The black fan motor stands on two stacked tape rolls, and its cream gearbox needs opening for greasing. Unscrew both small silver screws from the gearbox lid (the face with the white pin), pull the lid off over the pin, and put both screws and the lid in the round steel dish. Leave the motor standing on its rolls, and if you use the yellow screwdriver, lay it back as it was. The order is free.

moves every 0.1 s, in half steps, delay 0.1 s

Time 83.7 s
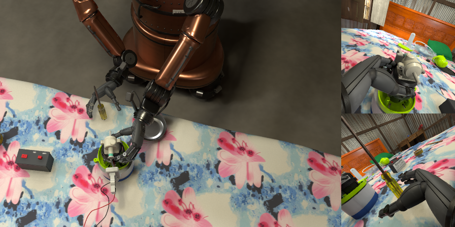C563 R447807407522512403403500478080t512489603i518589604m503590605r489590602e426750498 L461783364413534465462501593056t513497606i518429605m504428605r489424602e528731459

R507504469
R506502475
R506502479
R505500484
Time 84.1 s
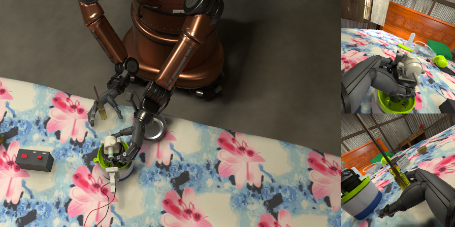C563 R449808401522512403403500477080t512489603i518589604m503590605r489590602e433752495 L461783364413534465462501593056t513497606i518429605m504428605r489424602e528731459

R501498490
hold
hold
Lt504458492m499512498r501507500
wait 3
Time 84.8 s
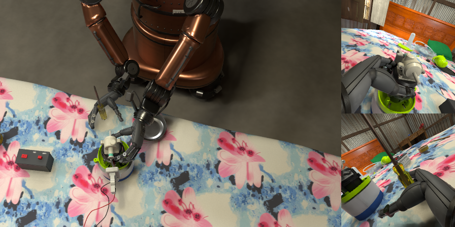C563 R449808399522512403403500478080t512489603i518589604m503590605r489590602e435752494 L461783364413534465463501593056t513497606i518429605m503428605r490424602e528731459

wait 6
Ri500497501m500488500r500493501
Ri500487503m500481501r500482503
Ri501481504m500484502r498481502
Ri502481503m500482498r498481501
Ri502481500m500482496r499481499
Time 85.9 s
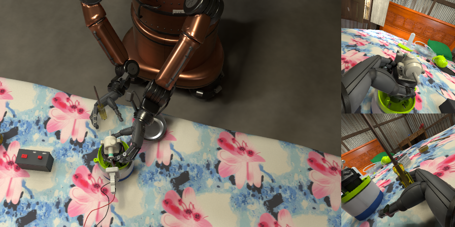C563 R449808399522512403403500478071t512489603i518575608m503573607r488573605e435752494 L461783364413534465463501593056t513497606i518429605m503428605r490424602e528731459

Ri501481499m501483495r501482497
Ri499481497m501484493r502483496
Ri498482495m501485492r502483494
Ri498483494m500486491r502484493
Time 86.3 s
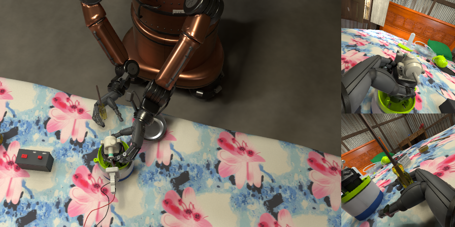C563 R449808399522512403403500478049t512489603i519551606m504551600r489551602e435752494 L461783364413534465463501593056t513497606i518429605m503428605r490424602e528731459

Ri498486493m500487490r502485491
Ri499489493m500488489r502486490
Ri499493495m500489489r502487489
Ri499495495m500491488r501489488
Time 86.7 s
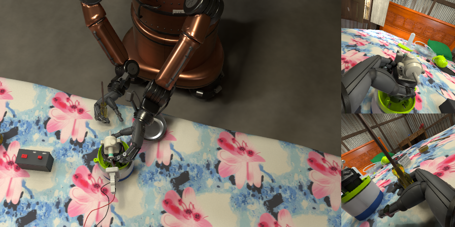C563 R449808399522512403403500478032t512489603i517534598m504534587r491532591e435752494 L461783364413534465463501593056t513497606i518429605m503428605r490424602e528731459

Ri499496495m501492487r502490487
Rm501493487r502491487
Ri500497495m500496489r502493486
Ri500497495m500499492r502494486
